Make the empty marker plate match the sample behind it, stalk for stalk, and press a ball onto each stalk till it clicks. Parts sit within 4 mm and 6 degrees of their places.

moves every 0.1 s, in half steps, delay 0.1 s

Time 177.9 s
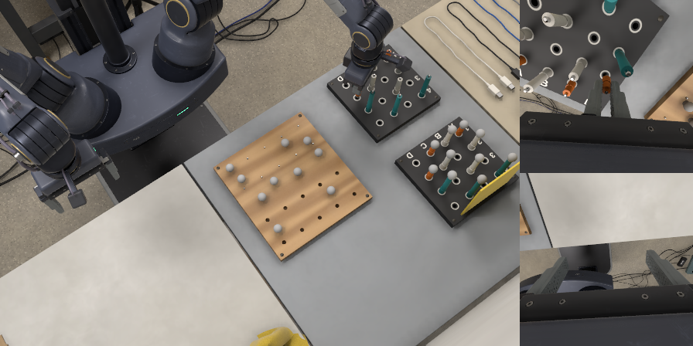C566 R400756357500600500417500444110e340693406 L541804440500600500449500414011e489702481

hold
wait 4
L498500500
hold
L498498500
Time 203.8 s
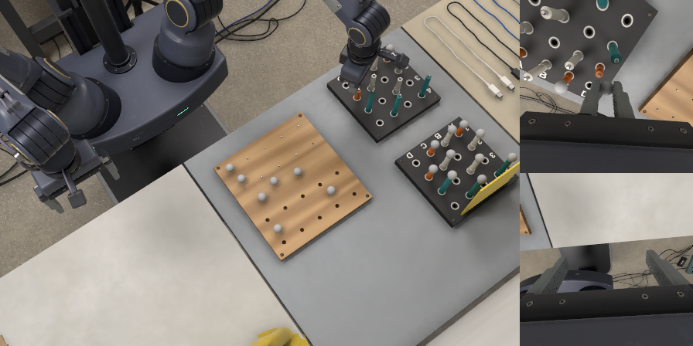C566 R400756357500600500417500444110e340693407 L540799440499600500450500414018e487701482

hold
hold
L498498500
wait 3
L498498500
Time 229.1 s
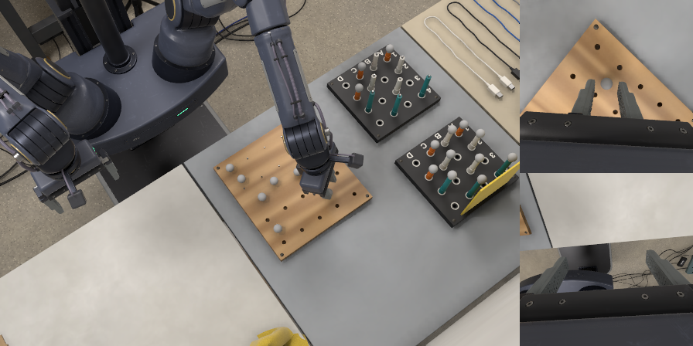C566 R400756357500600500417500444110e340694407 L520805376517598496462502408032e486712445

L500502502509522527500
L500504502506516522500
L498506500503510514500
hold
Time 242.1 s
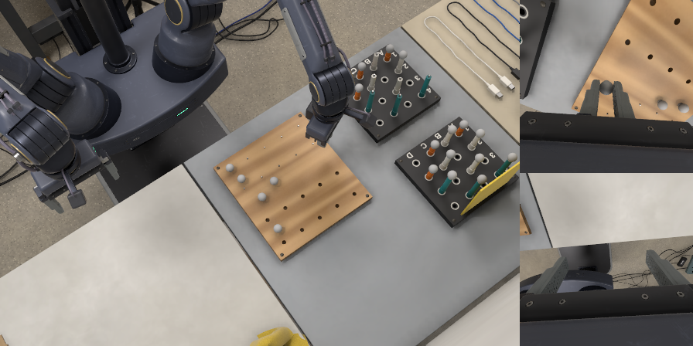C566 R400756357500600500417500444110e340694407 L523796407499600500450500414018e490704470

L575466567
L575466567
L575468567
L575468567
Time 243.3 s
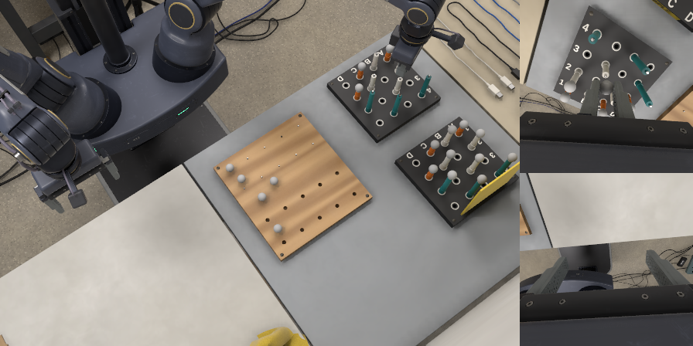C566 R400756357500600500417500444110e340694407 L566792444499600500449500414018e500711480

L498514500
hold
hold
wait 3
L496496498
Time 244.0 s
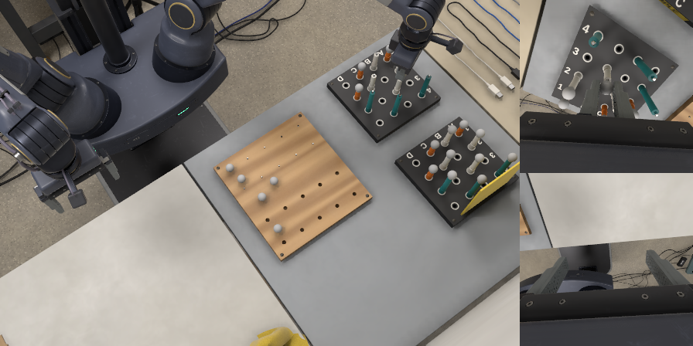C566 R400756357500600500417500444110e340694407 L566794444500600500450500414018e500711480

hold
hold
hold
L496506500
L496512500
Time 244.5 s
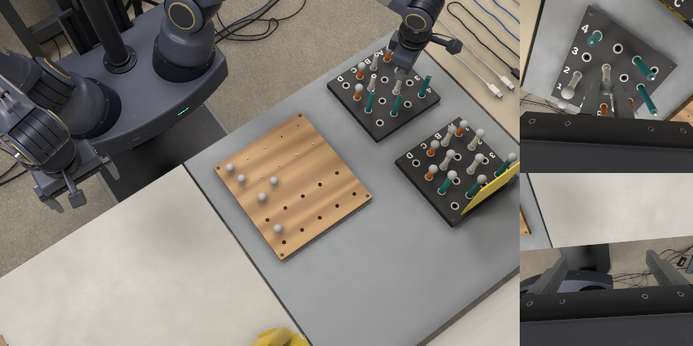C566 R400756357500600500417500444110e340694407 L565794443500600500450500414018e500711479

L496516502
L498518502e509506505
L498514500
L498506500
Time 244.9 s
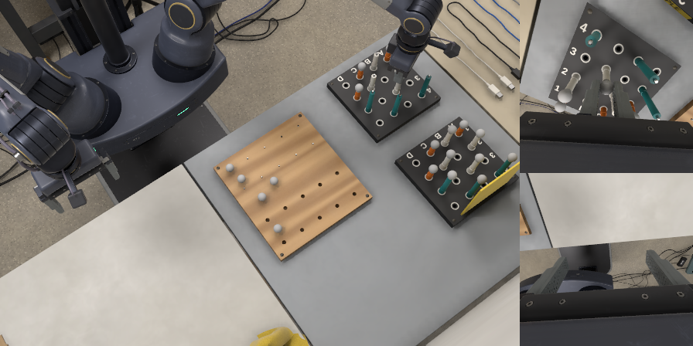C566 R400756357500600500417500444110e340693407 L565797444500600500450500414018e501712480

L498498500
L498490500
hold
hold
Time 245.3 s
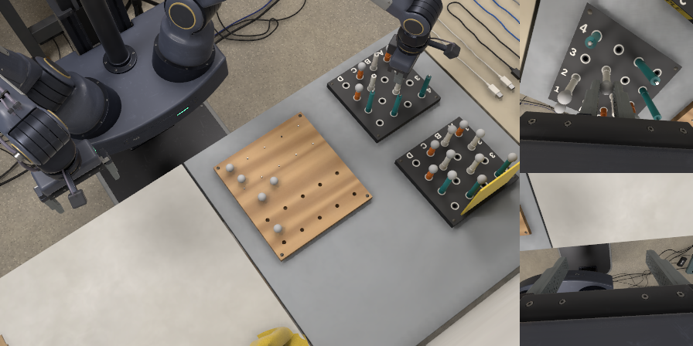C566 R400756357500600500417500444110e340693406 L565796443500600500450500414018e501712480

L498496500
hold
hold
L498504500
L498510500
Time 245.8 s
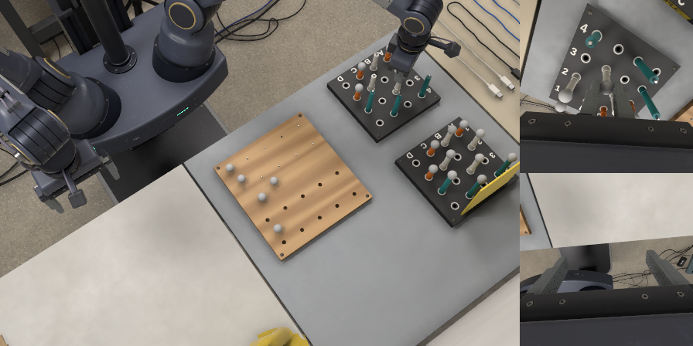C566 R400756357500600500417500444110e340693407 L565797443500600500450500414018e501712480

L498510500
L496504500498500500515
L496504500498500500514
hold
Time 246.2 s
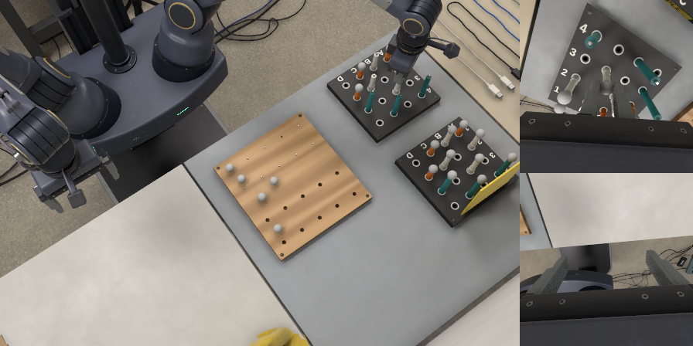C566 R400756357500600500417500444110e340693406 L565797443500600500450500414018e501712480

hold
L498498502500500500500
hold
L498494502
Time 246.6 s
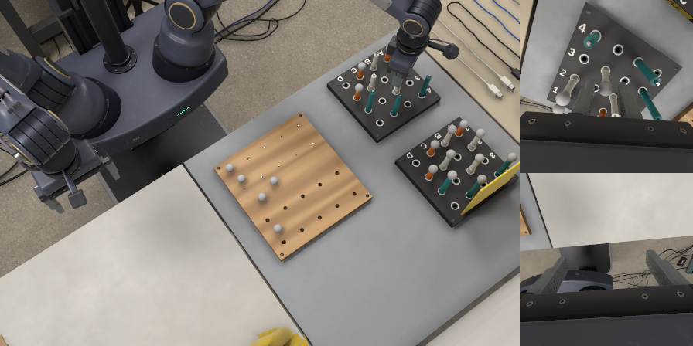C566 R400756357500600500417500444110e340693407 L565798443500600500450500414032e501712480

L498480502
L496460498
L485436489
L470428479
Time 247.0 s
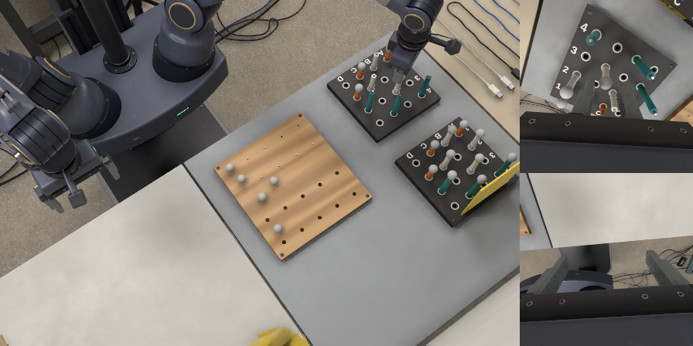C566 R400756357500600500417500444110e340693407 L564790443500600500450500414032e499710481

L446452459
L427486445
L418508435
L415518434
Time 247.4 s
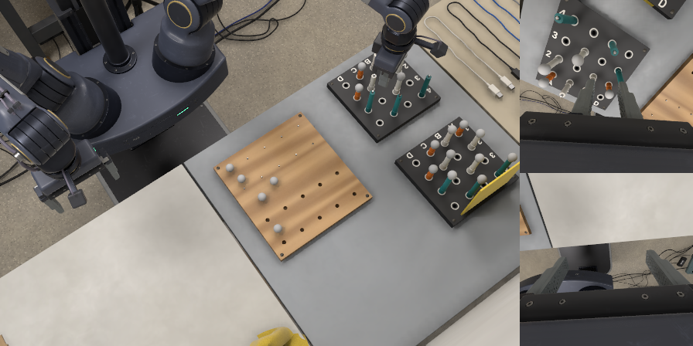C566 R400756357500600500417500444110e340693406 L550785432500600500450500414032e492704480

L420522437
L418524437
L418522437
L416522436
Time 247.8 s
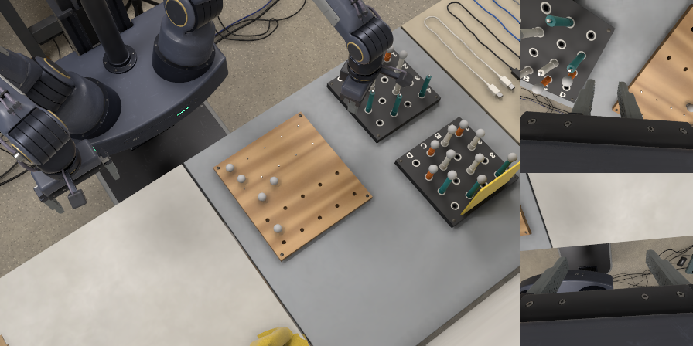C566 R400756357500600500417500444110e340693407 L532791418500600500450500414032e489702476

L418522437
L420522437
L420522437
L420524437
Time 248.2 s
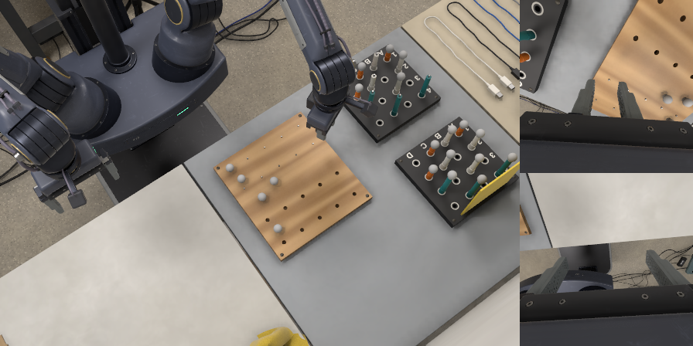C566 R400756357500600500417500444110e340693407 L515796404500600500450500414032e487703469

L418522437e498512456
L416522438e498514452
L422524441
L426528443
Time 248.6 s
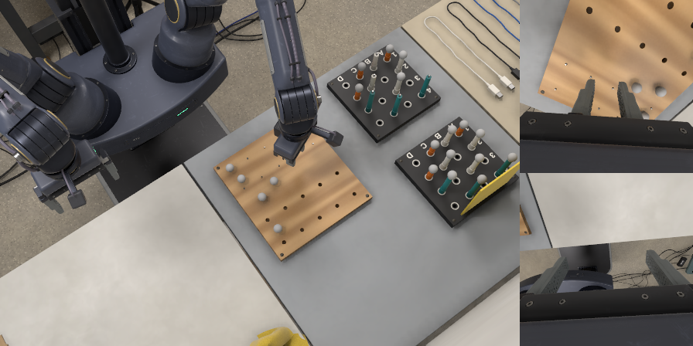C566 R400756357500600500417500444110e340694407 L497801391500600500450500414032e486705458

L446528459
L466524475
L485514489
L496504498
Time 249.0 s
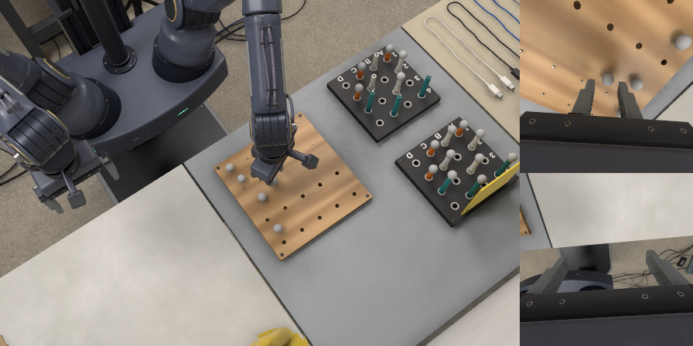C566 R400756357500600500417500444110e340694407 L489806384500600500450500414032e484707451

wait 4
L500500502
L500500504
hold
hold
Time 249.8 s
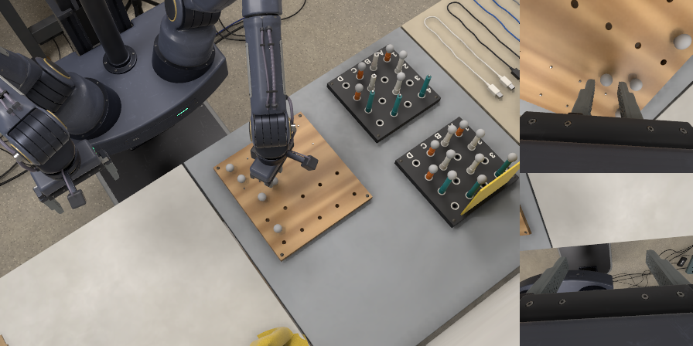C566 R400756357500600500417500444110e340694407 L489807384500600500450500414032e484707451

hold
L500516500
L500530500
L500530502
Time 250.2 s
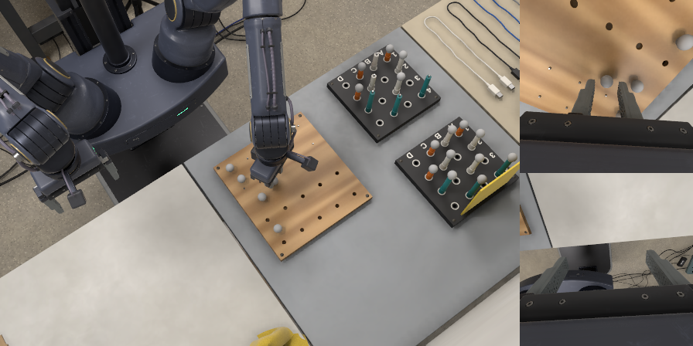C566 R400756357500600500417500444110e340694407 L489810384500600500450500414032e485708450

L500520502
L500510502
hold
hold
